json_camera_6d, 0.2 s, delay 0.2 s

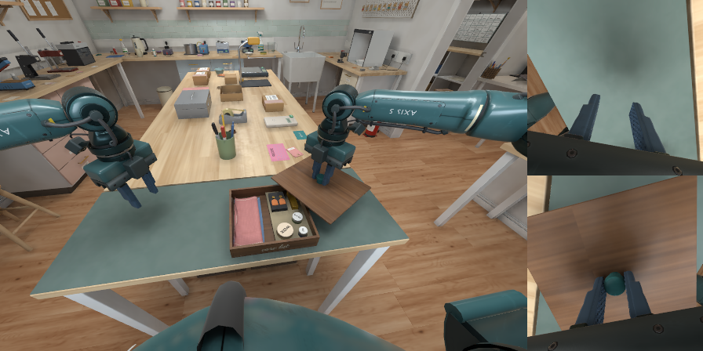R 162 6 519, 1 76 65, 63 50 -59, 25. L -287 48 440, 0 76 65, 36 -61 71, 40. Base. Camera 437, 0 -75 -66
{"right": {"position": [0.162, 0.006, 0.519], "rotation": [0.778, -0.414, 0.472, 0.628, 0.505, -0.593], "gripper": 0.025}, "left": {"position": [-0.287, 0.048, 0.440], "rotation": [-0.932, -0.236, 0.276, 0.364, -0.607, 0.707], "gripper": 0.040}, "base": [0.000, 0.000, 0.000]}

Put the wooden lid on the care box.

{"right": {"position": [0.096, 0.028, 0.492], "rotation": [0.416, -0.597, 0.685, 0.909, 0.270, -0.317], "gripper": 0.000}, "left": {"position": [-0.287, 0.048, 0.440], "rotation": [-0.932, -0.236, 0.276, 0.364, -0.607, 0.707], "gripper": 0.040}, "base": [0.000, 0.000, 0.000]}
